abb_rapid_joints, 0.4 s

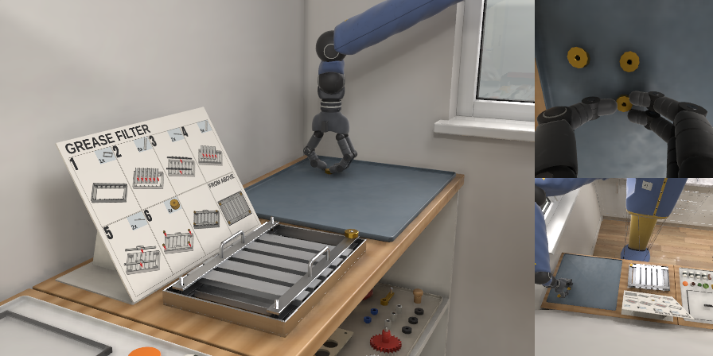R joints 93 47 -123 71 -61 11 -69, 861 -552 16, 0 0 -100, -100 -9 0, 16, tips 0 -21 159, 15 17 160, -15 17 161. Torso joints 844. Base. Camera 56 973 488, 54 -80 -28, -83 -56 -1
MoveAbsJ [93.1,46.9,-123.1,70.6,-61.1,11.3,-68.7], vmax, fine, tool0;
g_MoveTo 15.6;
Set_thumb [0.0,-21.4,158.6];
Set_index [15.2,16.6,160.1];
Set_middle [-15.2,16.9,160.6];
Set_torso [844.0];
Set_base [0.0,0.0,0.0];

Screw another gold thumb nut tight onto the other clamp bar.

MoveAbsJ [95.9,47.5,-122.8,75.8,-63.2,10.3,-70.5], vmax, fine, tool0;
g_MoveTo 0.6;
Set_thumb [0.0,-16.6,156.7];
Set_index [15.2,13.7,158.9];
Set_middle [-15.2,12.0,158.6];
